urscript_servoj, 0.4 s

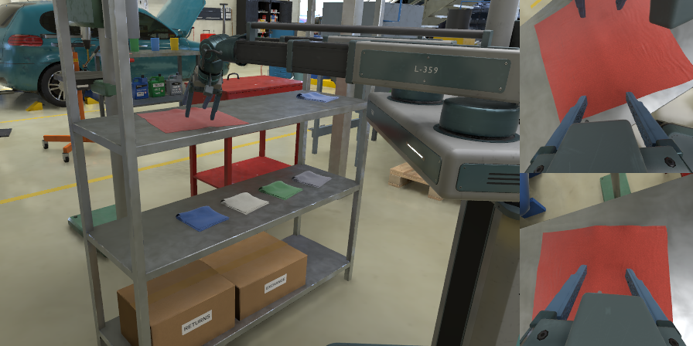R joints 29 116 116 -3 -61 35, 703 -536 993, 41 -27 -87, -84 -49 -24, 67. L joints -38 141 152 11 -63 -40, 656 -357 993, 25 -41 -88, -95 -28 -14, 68. Torso joints 713. Camera 447 947 1280, 1 -94 -34, -100 -2 3
servoj([0.4978, 0.116, 0.116, -0.0465, -1.0634, 0.6174]) # right
rq_move(40) # right
servoj([-0.6667, 0.141, 0.152, 0.1876, -1.0982, -0.6997]) # left
rq_move(39) # left
set_torso([0.713])

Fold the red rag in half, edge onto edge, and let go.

servoj([0.4560, 0.170, 0.170, -0.1743, -1.2568, 0.5813]) # right
rq_move(21) # right
servoj([-0.7107, 0.148, 0.159, 0.1103, -1.1916, -0.3302]) # left
rq_move(20) # left
